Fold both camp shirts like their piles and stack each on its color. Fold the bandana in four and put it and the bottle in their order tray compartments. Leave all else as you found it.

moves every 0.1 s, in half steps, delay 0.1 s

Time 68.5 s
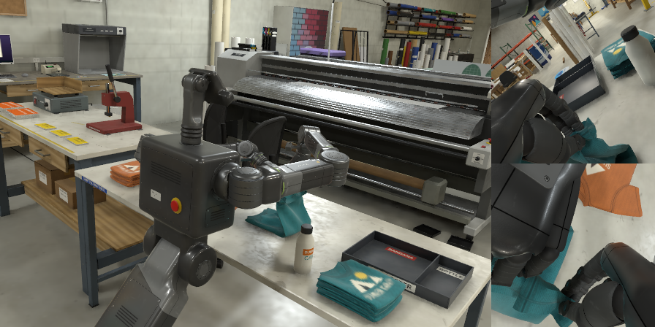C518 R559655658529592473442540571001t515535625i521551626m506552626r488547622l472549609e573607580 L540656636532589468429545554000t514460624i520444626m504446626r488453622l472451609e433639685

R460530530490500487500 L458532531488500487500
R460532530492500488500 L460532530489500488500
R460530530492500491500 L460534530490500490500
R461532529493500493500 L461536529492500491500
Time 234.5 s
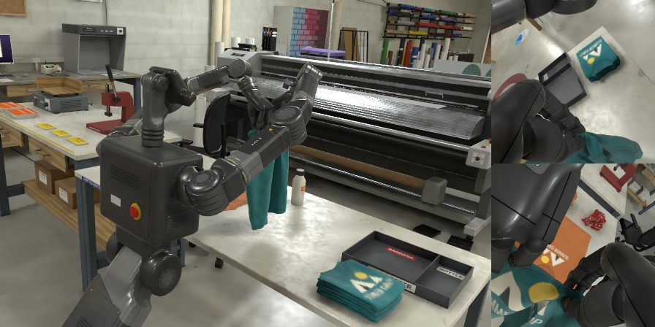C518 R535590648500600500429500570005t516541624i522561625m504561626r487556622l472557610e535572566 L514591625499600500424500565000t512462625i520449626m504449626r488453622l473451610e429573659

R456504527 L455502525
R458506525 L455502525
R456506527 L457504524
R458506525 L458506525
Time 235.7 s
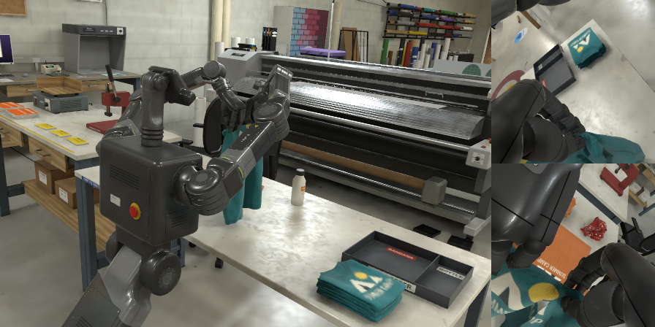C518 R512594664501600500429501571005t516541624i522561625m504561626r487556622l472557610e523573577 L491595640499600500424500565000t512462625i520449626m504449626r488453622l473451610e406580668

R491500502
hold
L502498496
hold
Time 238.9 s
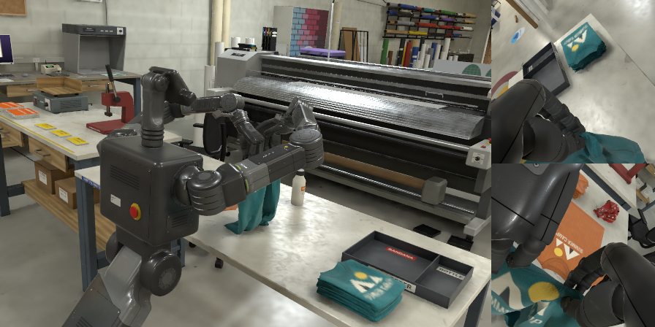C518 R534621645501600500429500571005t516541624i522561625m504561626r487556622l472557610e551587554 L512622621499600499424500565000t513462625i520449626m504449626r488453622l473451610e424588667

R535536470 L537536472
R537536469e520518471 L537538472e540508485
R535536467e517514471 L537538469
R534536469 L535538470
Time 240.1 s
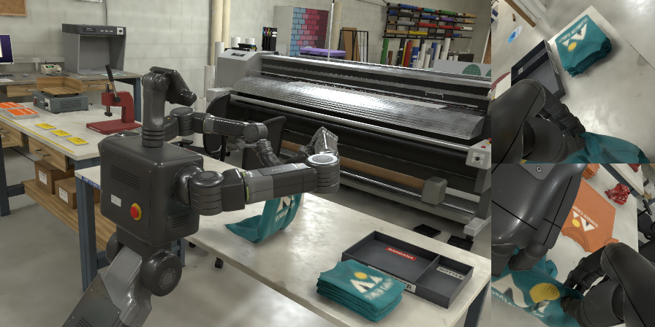C518 R555643628501600500429500571005t516541624i522561625m504561626r487556622l472557610e560600538 L534644604499600499424500565000t513462625i520449626m504449626r488453622l473451610e447595656

R528530474 L529528473
R522524480 L524524478
R516518485e502504490 L515516486
L506508492
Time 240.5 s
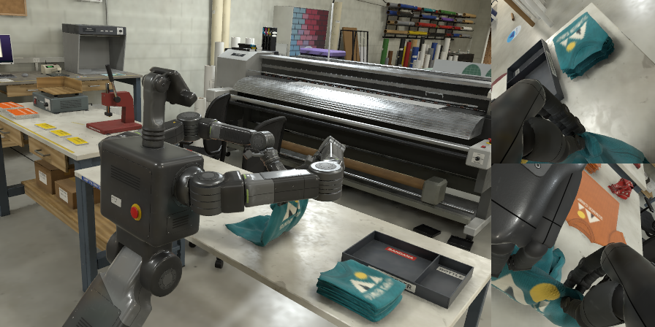C518 R560649624500600500429500571005t516541624i522561625m504561626r487556622l472557610e561603534 L539650600499600500424500565000t513462625i520449626m504449626r488453622l473451610e453598653

R500500497
L496498498
hold
hold
hold
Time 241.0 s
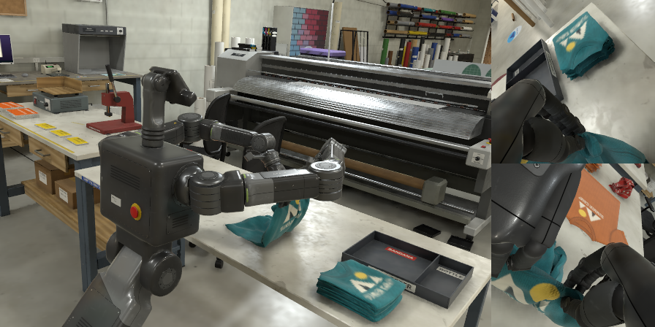C518 R560649624501600500429500571005t516541624i522561625m504561626r487556622l472557610e561602534 L540650600500600500424500565000t513462625i520449626m504449626r488453622l473451610e453598652

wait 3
L496498501
R494498503 L494498503 B500498500
R490498507 L490498507 B500496500
R487498509 L487498509 B500493500
R484496512 L484498512 B501491500
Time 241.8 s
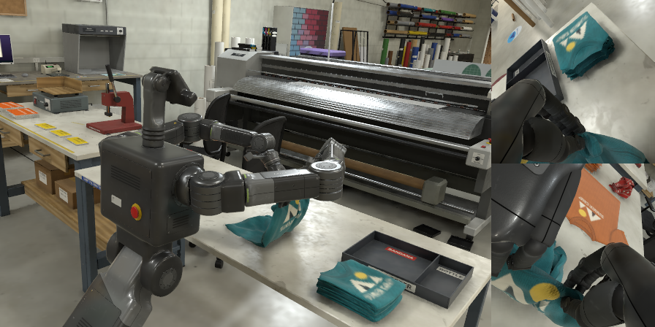C518 R560649624501600500429500571005t516541624i522561625m504561626r487556622l472557610e562602534 L539650600500600500424500565000t513462625i520449626m504449626r488453622l473451610e453599652

R480496516 L481498515 B501489500
R477498519 L477498516 B500488499
R472498520 L474498522 B500486499
R469496520 L471496521 B501485500
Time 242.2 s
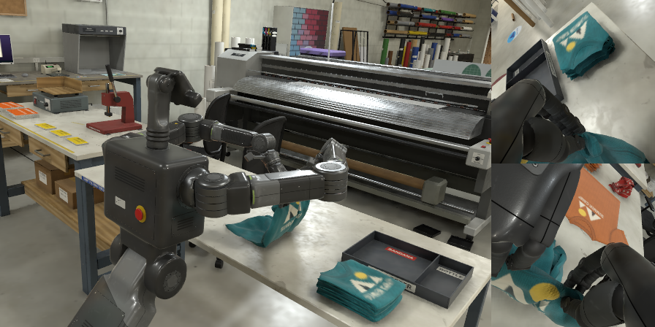C518 R560649624501600500429500571005t516541624i522561625m504561626r487556622l472557610e565602533 L540650600500600500424500565000t513462625i520449626m504449626r488453622l473451610e453599652

R471496522 L471496522e474496519 B501485500
R471498524 L471498524e474496519 B500484499
R471498524e493494522 L469498526e471496519 B500483499
R469496523 L469498523 B501483500
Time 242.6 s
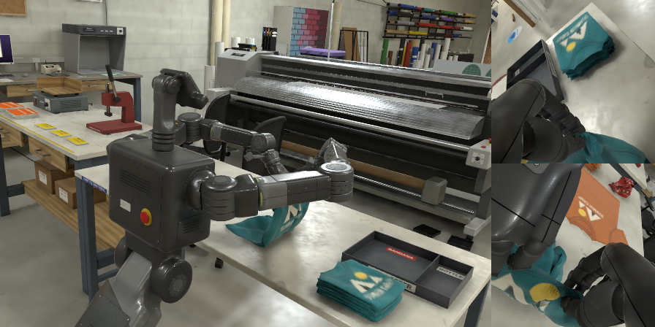C518 R560650624501600500429501571005t516541624i522561625m504561626r487556622l472557610e569602532 L539650600500600500424500565000t513462625i520449626m504449626r488453622l473451610e453598652

R471494522 L471496522 B501484500
R472500523 L472500523 B500485500
R474500522 L474498519 B500487499
R474496519 L475496517 B501488500
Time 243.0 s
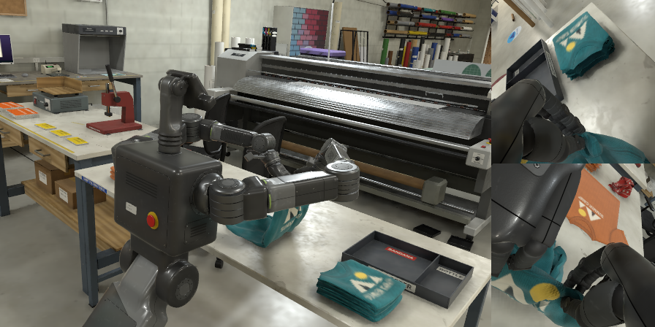C518 R560649624501600500429500571005t516541624i522561625m504561626r487556622l472557610e572601532 L540650600500600500424500565000t513462625i520449626m504449626r488453622l473451610e452599651

R478496515 L478496515 B501490500
R483498514 L483498514 B500491500
R487498509 L487498509 B500493499
L490498504 B500496500
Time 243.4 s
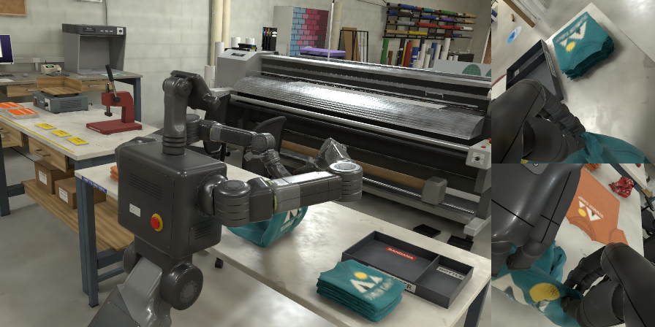C518 R560649624501600500429500571005t516541624i522561625m504561626r487556622l472557610e574601532 L539650600500600500424500565000t513462625i520449626m504449626r488453622l473451610e452599650

R493498501 L493498501
R494498503
hold
hold
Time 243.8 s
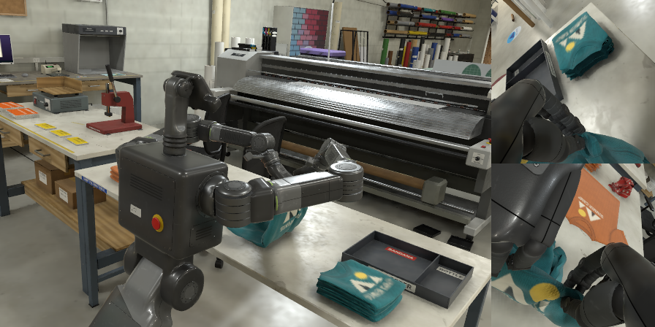C518 R560649624501600500429500571005t516541624i522561625m504561626r487556622l472557610e574601532 L539650600500600500424500565000t513462625i520449626m504449626r488453622l473451610e452599650

hold
hold
hold
hold
hold
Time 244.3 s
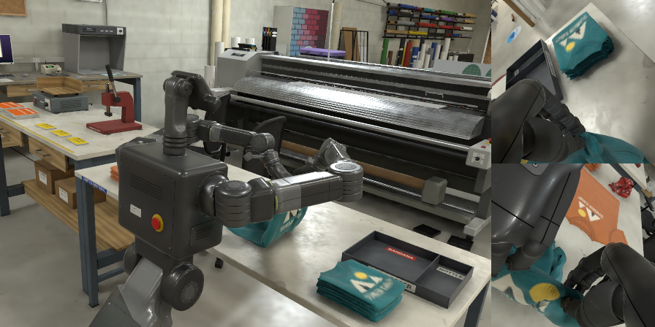C518 R560649624501600500429500571005t516541624i522561625m504561626r487556622l472557610e574601532 L539650600500600500424500565000t513462625i520449626m504449626r488453622l473451610e452599650

hold
R503504494 L503504494501500501500
R509510489501500501500 L510510490
R519520479504502504500 L519522485504500504500
R528526474505502506500 L526530478505500506500
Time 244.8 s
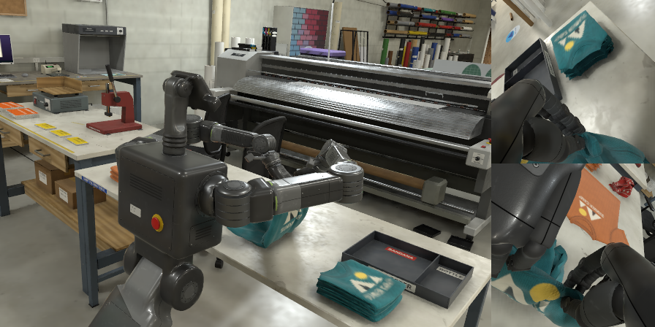C518 R561651623500600501430499571005t516541624i522561625m504561626r487556622l472557610e575603530 L541652599498600501424498565000t513462625i520449626m504449626r488453622l473451610e455600649

R534534469505502506500 L529536473507500507500
R534538469505502506500 L531538471505500506500
R532538470507502507500 L531540471505500506500
R531538471507502507500 L531542471505498506500
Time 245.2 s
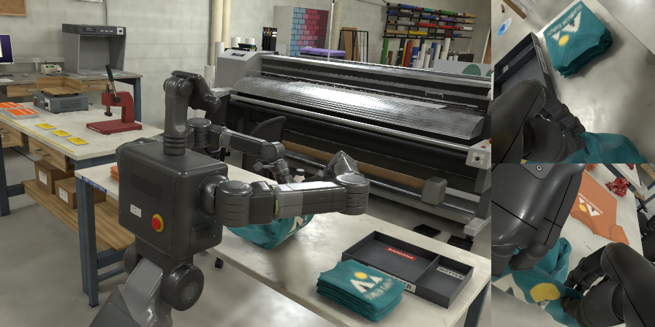C518 R568658617495600505431493572005t516541624i522561625m504561626r487556622l472557610e578609523 L547660594493600504424492565000t513462625i520449626m504449626r488453622l473451610e464602644

R531538471507502507500e507528472 L532540470508498506500e551508461
R531540471507504507500e505528473 L532540470508500506500e553508457
R532542473507504507500e504530475 L531540471510500507500
R529544473507504510500e502536476 L529542473508500509500e548528452
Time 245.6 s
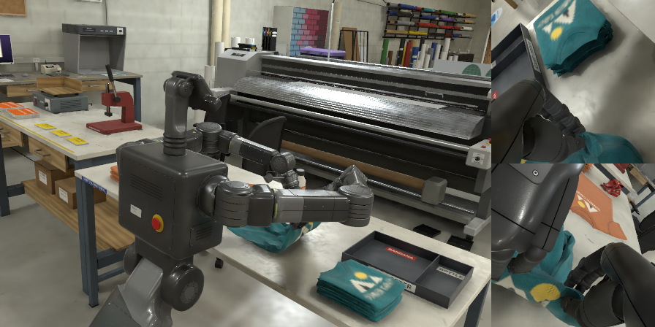C518 R575666612490599510433486573005t516541624i522561625m504561626r487556622l472557610e579615518 L554668589488599509425485564000t513462625i520449626m504449626r488453622l473451610e474604636

R529544473508506512500e501536477 L528542474508500509500e546542452
R529542473510506510500 L529538473508500509500e543548449
R528542471508506509500 L528538471510500507500e540548446
R528542471507504507500i498485495 L528540468510500507500e539550442
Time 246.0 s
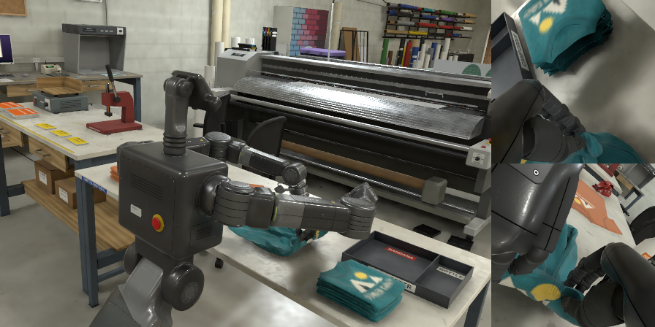C518 R580675607483597516437477574005t516542623i522561625m504561626r487556622l472557610e579622513 L559676584482597515426477563000t513462625i520449626m504449626r488453622l473451610e482612626

R526540473504504507500 L525540471508500506500e535548443
R525536477504504507500r500499500 L524536475505500506500e529546446
R519528482504504504500t503525488m500490496 L518528484e521536456
R515522486503504503500l500499500 L513520488504500502500e515526464
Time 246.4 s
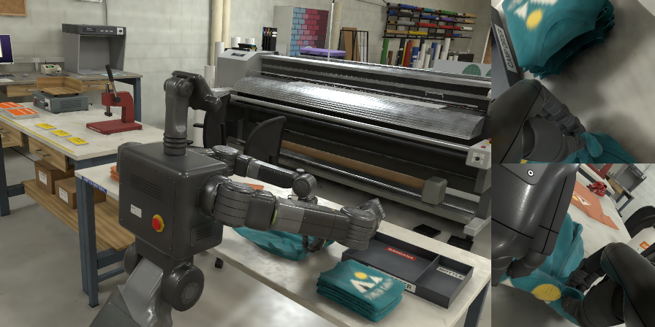C518 R586683602479596519440472575004t515542623i520562626m504561626r487556622l472557610e578627511 L564683579477596518427471562000t513462625i520449626m504449626r488453622l473451610e487621617

R506508492 L505510493503500500500
hold
hold
hold
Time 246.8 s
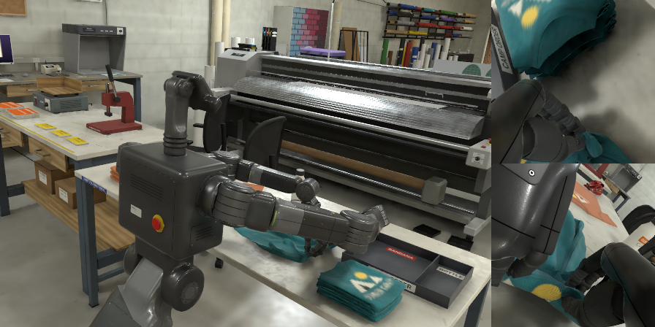C518 R587684601479596520441471575004t515542623i520562626m503561626r487556622l472556610e578628510 L565685578477595520427470562000t513462625i520449626m504449626r488453622l473451610e488622614

hold
R499492501t503521490i500487495m501492496r500501500l500502500 L500494497t505470487i499515493m500507496r499497500l499498500
R500486503t501504497i500497498m501501498r500508500l500508500 L503490497499500499500t504489495i501500499m500495499r499489501l496488501
R500478500497500497500t500484501i501509500m501510499r501512500l500516500 L505484493497500497500t503512499i502484501m500485500r499480501l498480501
R499474499496500496500t500477501i500513500m500513499r501515499l500518500 L506480492496500496500t503521499i502480500m501482499r500479500l501476500
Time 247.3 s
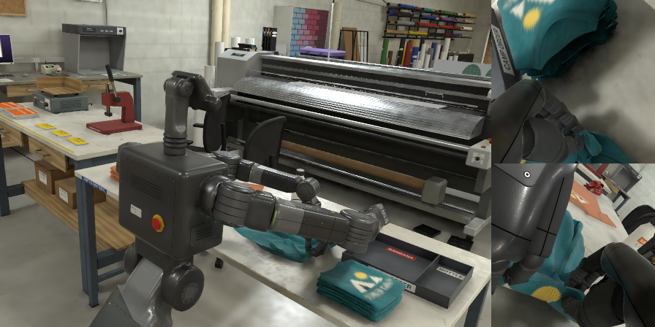C518 R587682602479596520440472575011t515538623i521564625m504565625r487563622l472565610e578627510 L566684578478596519427471562004t514461624i520443626m504442626r487442623l470440611e489622614

R502470496496500496500t500477501i500514500m500512500r500512500 L507474490496500496500t502524500i501480499m500485499r501486499l502484499
R505468493496500496500t500488500i500507500m500505500l501506499 L509470489495500494500t500513500i501489499m500489500r501491499l502492499
R509470489495500494500t500497500i500501500r500503500 L509470492496500493500t500503500i501496499r500494499l501496499
R509472489495500494500 L506472495497500494500
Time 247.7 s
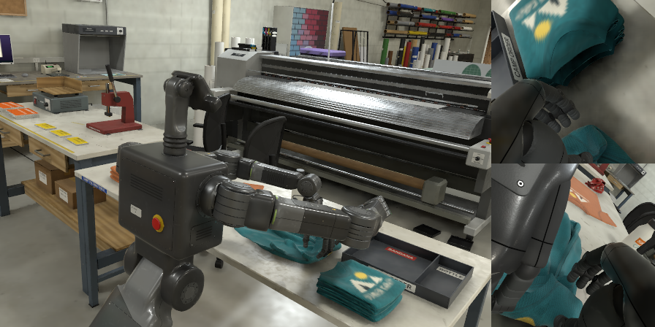C518 R589677600482597517440476576044t515517624i521576625m504576625r487575622l473577609e579623509 L568679576481597516426475563043t515483624i521424625m504425625r488426622l472423610e489621614

R509478489 L503476497497500497500
R506484492497500497500 L500480497497500497500
R503490494 L497488497
hold
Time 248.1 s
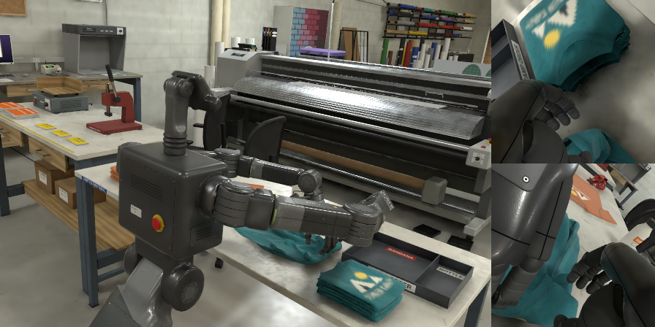C518 R591674599485598515439479576042t515518624i521575625m504576625r488575622l473578609e580621508 L569676575483598515426478563042t515482624i521425625m504425625r487424621l473422609e489619615

hold
hold
R499484501499502499500 L488484505499498499500
R500470503497504497500 L480470513496494496500
R501450504492510494500 L468450524495488491500
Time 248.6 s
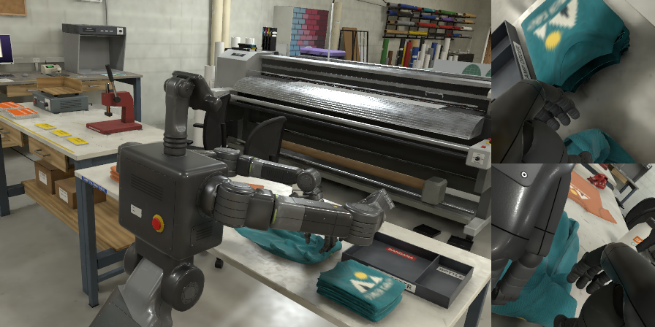C518 R591672599486598514440480577042t515518624i521575625m504576625r488575622l473578609e580620508 L568673576484598513424479562042t515482624i521425625m504425625r487424621l473422609e487619618

R503440506490512493500e504456496 L459440532492484488500
R505438506489516491500 L452438539492482488500e448472576
R505446506489518491500 L446448545492480488500e441476574
R508460506490522493500 L443460550495476491500e437480570
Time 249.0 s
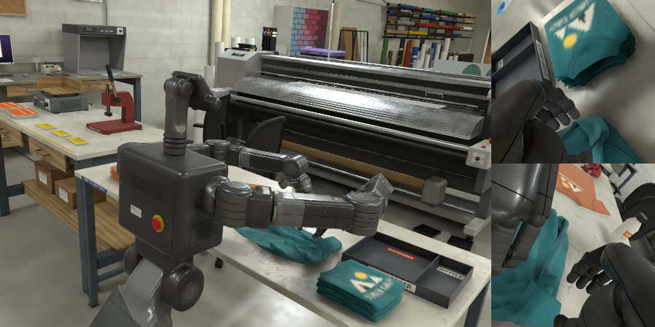C518 R592662600492599508447489584042t515518624i521575625m504576625r488575622l473578609e581612507 L560663583491599507417488554042t515482624i521425625m504425625r487424621l473422609e477614632

R508468506493526495500 L441472554496470493500e434484564
R508478506494528497500 L444478560496466496500
R508476506494530497500 L445480567497466497500
R507482505494528497500 L445480576497466497500
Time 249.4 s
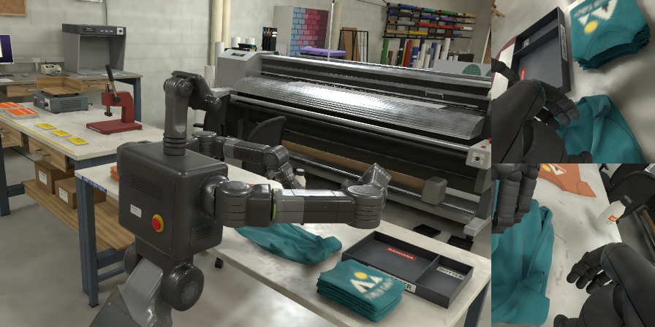C518 R595657601495600505463494593042t515518624i521575625m504576625r488575622l473578609e581607505 L550658594494600503407493535042t515482624i521425625m504425625r487424621l473422609e464611644

R510480505497530497500 L443480580499466496500
R510484505497528497500 L445482581499466496500
R510484505497530497500 L446482583499466496500e424488535
R511488503494530497500 L447486587497466497500e424490533
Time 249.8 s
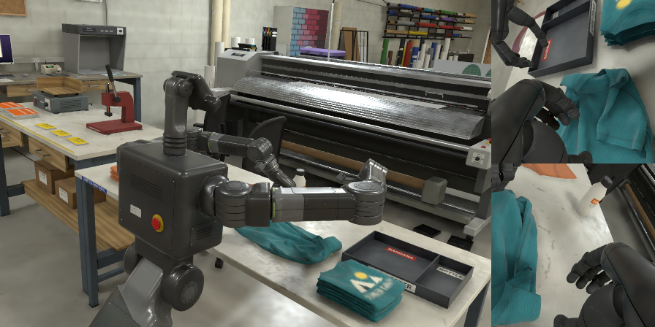C518 R597654602498600503481497598042t515518624i521575625m504576625r488575622l473578609e581604504 L540655609497600501401497513042t515482624i521425625m504425625r487424621l473422609e449610652

R513488505496530496500 L449488589497466497500e423492528
R511494506494528497500 L447496584497466497500
R512492508497528497500 L449494583499466496500
R511496506499530499500 L449500580500466497500
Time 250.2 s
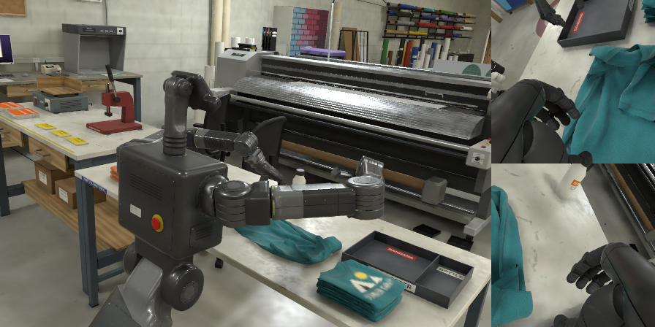C518 R600653603500600500501500600042t515518624i521575625m504576625r488575622l473578609e580600504 L530654625500600499400499490042t515482624i521425625m504425625r487424621l473422609e434609657

R513498505499532499500 L452500580500466500500
R513496505499534499500 L453498579500466500500
R515496505500534500500 L455498580500468500500e447494505
R514496506500534500500 L455498580500466500500
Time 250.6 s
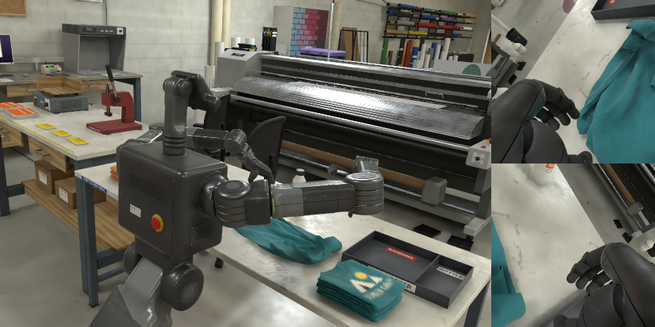C518 R603653604500600499523501597042t515518624i521575625m504576625r488575622l473578609e580598504 L521654641500600498405500468042t515482624i521425625m504425625r487424621l473422609e422610659

R515498505500534500500e495480513 L456498582501466501500
R514498506501534499500 L455500580501466501500
R517498506501532499500 L456500582501468501500
R515498508499532499500 L456500585500468500500
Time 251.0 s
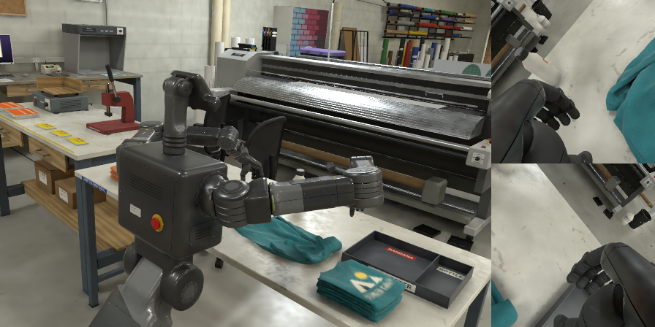C518 R607653605500600500544500590042t515518624i521575625m504576625r488575622l473578609e579594506 L513654657500600499414499448042t515482624i521425625m504425625r487424621l473422609e413609659

R517498506499534499500 L459498588500466500500
R515496508500532500500 L462500582500468500500
R514496506500530500500 L466498575500470500500
R513496505500524500500 L474498560501476501500e486494499
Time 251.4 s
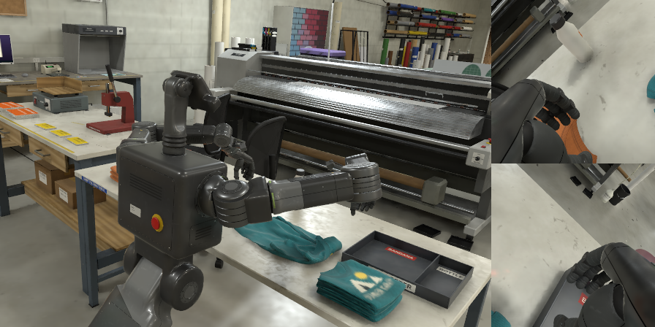C518 R610653607500600499562501579042t515518624i521575625m504576625r488575622l473578609e579593510 L505655673500600498427499431042t515482624i521425625m504425625r487424621l473422609e408610658

R507498502500516500500e495488515 L481498542501484501500
R504498499500508500500e497492508 L489498521503492500500
L494498505501496499500
R499498499
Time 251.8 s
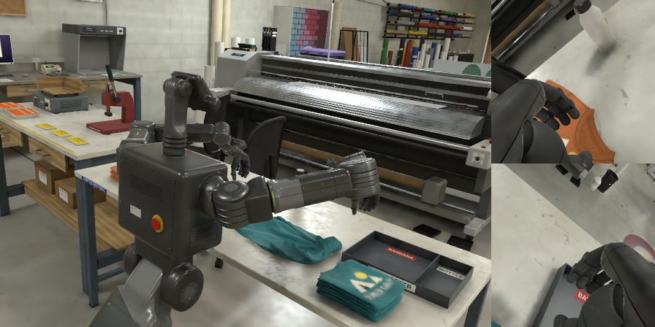C518 R611653607499600499567501574042t515518624i521575625m504576625r488575622l473578609e578591512 L503655679501600499433500426042t515482624i521425625m504425625r487424621l473422609e407609658

hold
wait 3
R500498497 L500498497
hold
hold
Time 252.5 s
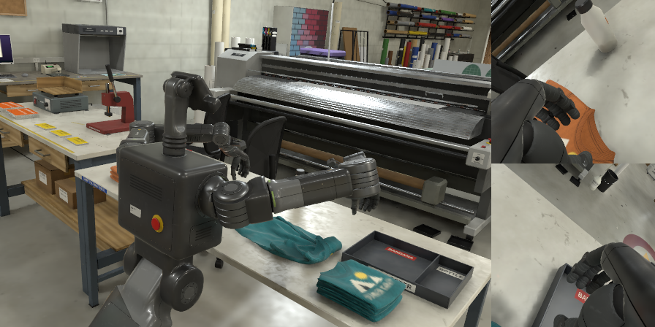C518 R612653607500600499567501574042t515518624i521575625m504576625r488575622l473578609e578591512 L503655678501600499433500426042t515482624i521425625m504425625r487424621l473422609e407609658

hold
R490498501500496500500 L499498493500502500500
R479498506500492500500 L499500484500504500500
R463498513500484500500 L500502473500508500500
R450500517501480499500 L499502463500510500500
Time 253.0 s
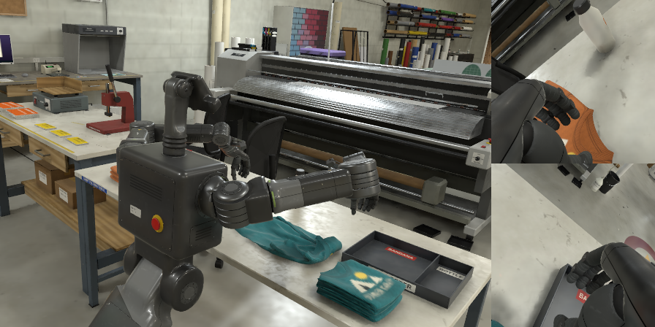C518 R609653608500600499565501576042t515518624i521575625m504576625r488575622l473578609e578592512 L503655677501600499432500427042t515482624i521425625m504425625r487424621l473422609e406610658

R441500519501476499500 L500502459500512500500
R436500522500474500500 L500504456500514500500
R437500523500472500500e497494514 L500504456500514500500
R437500526500472500500e497496517 L500504456500514500500
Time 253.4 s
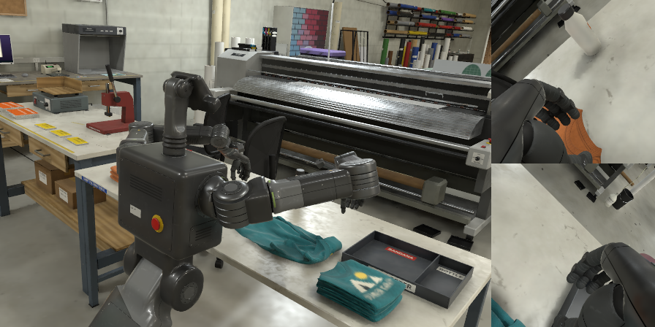C518 R598654612500600499552501586042t515518624i521575625m504576625r488575622l473578609e578592513 L503656669500600499426500433042t515482624i521425625m504425625r487424621l473422609e405610658

R435500524500472500500 L502504455500514500500
R437500523500472500500 L500506453499514501500
R434500523500472500500 L500506453499514501500
R435500524500472500500 L500504453500514500500
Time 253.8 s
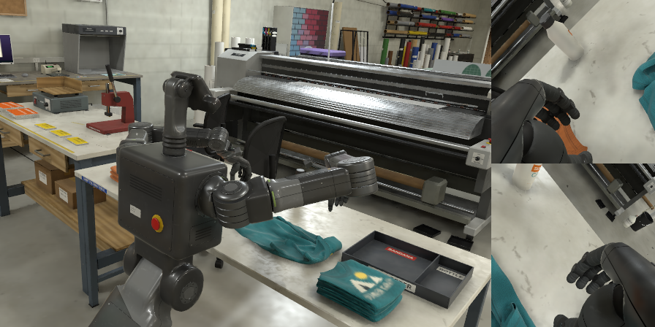C518 R586654617501600499535500594042t515518624i521575625m504576625r488575622l473578609e577592516 L504657661500600499420499440042t515482624i521425625m504425625r487424621l473422609e406611658

R437502523500472500500 L500502456500514500500
R437504523500472500500e495502524 L499502455500514500500
R440502520500474500500e495500524 L500502456500514500500
R446500518500476500500e495502521 L500502459500512500500
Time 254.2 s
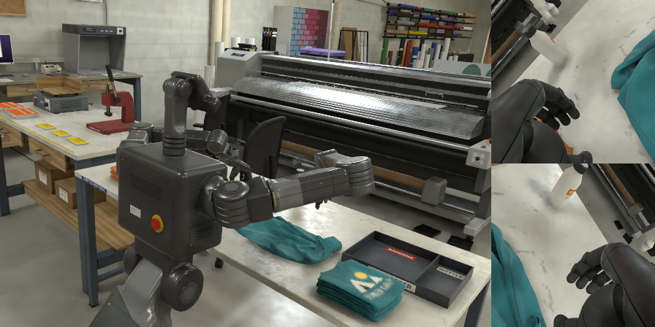C518 R574655622501600499517501599042t515518624i521575625m504576625r488575622l473578609e577592521 L504658652500600499415499448042t515482624i521425625m504425625r487424621l473422609e406611658

R454500512501482501500e497504517 L500500467500510500500
R469504507500486500500 L498502474500508500500
R483500502 L501498486
hold
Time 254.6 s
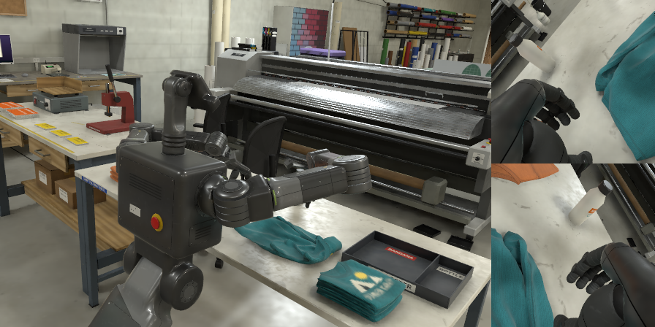C518 R566655624501600499505501600042t515518624i521575625m504576625r488575622l473578609e576593524 L504659647500600499412499453042t515482624i521425625m504425625r487424621l473422609e406611658

hold
L499498499
hold
B504502500
B514509500
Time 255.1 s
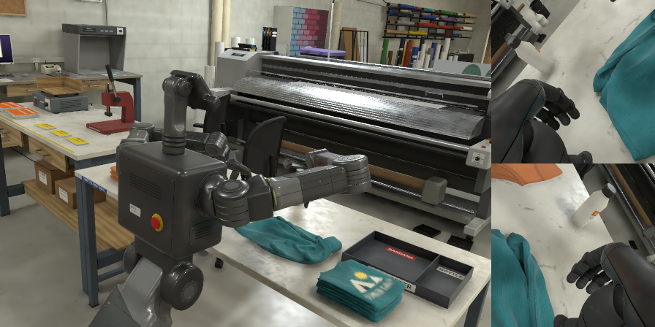C518 R566656624501600499505501600042t515518624i521575625m504576625r488575622l473578609e576593524 L504659646500600499412499453042t515482624i521425625m504425625r487424621l473422609e406611659

B526516499
B533521499
B530518499
B519512499
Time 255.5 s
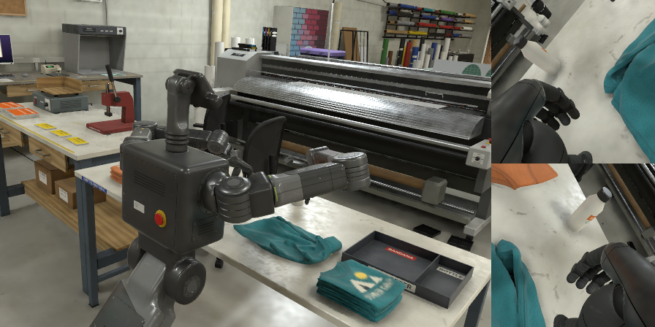C518 R568656637501600499505501600042t515518624i521575625m504576625r488575622l473578609e579593537 L507659659500600499411499454042t515482624i521425625m504425625r487424621l473422609e409611672

hold
R496488479
R496490484503500500500
hold
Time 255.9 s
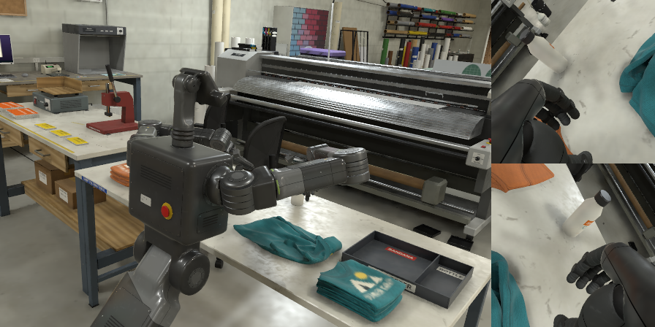C518 R569655639501600500505500600042t515518624i521575625m504576625r488575622l473578609e579592538 L507658661500600499411500454042t515482624i521425625m504425625r487424621l473422609e410611674

hold
hold
hold
hold
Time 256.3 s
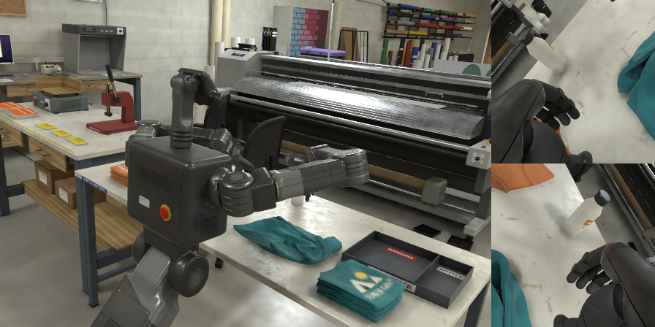C518 R569656640501600499505501600042t515518624i521575625m504576625r488575622l473578609e579593539 L508659663500600499411499454042t515482624i521425625m504425625r487424621l473422609e410611674

hold
hold
Rt500501500r500499500l500499500 L499498499t500499500m500501500
R493502504500502500500i500499500m500498500r500496500l500496500 L495500494500504500500r500503500l500504500
